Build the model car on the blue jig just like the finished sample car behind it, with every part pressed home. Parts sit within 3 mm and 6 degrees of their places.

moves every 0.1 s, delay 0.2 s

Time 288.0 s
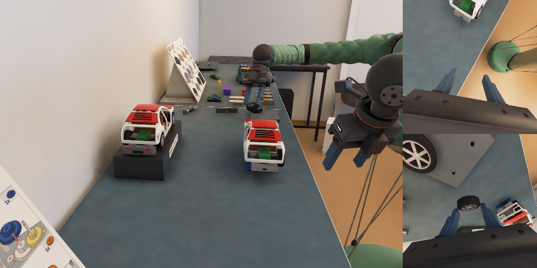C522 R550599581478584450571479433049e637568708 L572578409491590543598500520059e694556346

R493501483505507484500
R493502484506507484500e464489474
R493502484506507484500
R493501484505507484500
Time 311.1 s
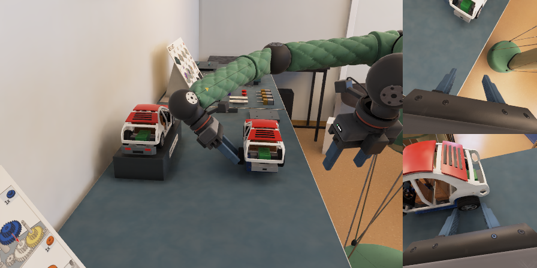C522 R526606474570570490491495401049e571550575 L572578409491590543598500520059e694556346

hold
R503498500
hold
R502498501501500500500
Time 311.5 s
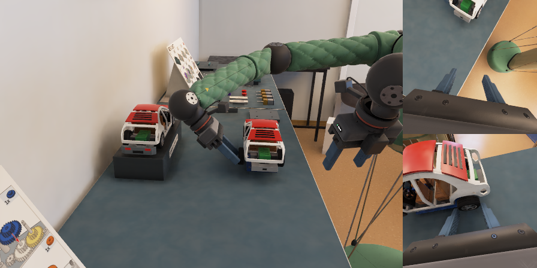C522 R527607475570570491491496400049e571550575 L572578409491590543598500520059e694556346

R502498501
R504498501
R504498501
R504498501
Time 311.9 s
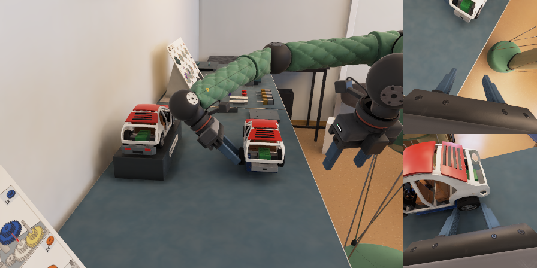C522 R527607474570570491491497400049e571550575 L572578409491590543598500520059e694556346

R505498500
R505498500
R505498501
R505498501
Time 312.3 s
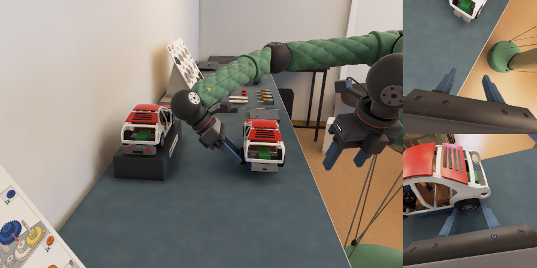C522 R528606474570571491491497400049e571550576 L572578409491590543598500520059e694556346

R504499501
hold
hold
hold
